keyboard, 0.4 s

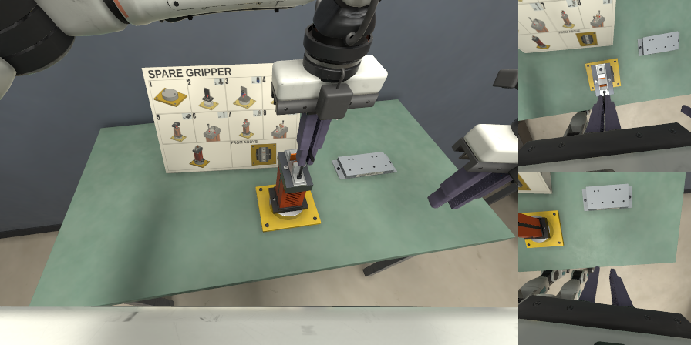R 349 357 192, 0 100 0, 100 0 -6, 24. L 83 298 249, 0 100 0, 99 0 13, 4. Base. Head 0 54. Camera 1360, 0 81 58, 100 0 0

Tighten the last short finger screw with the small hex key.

L> a2 e43 x4
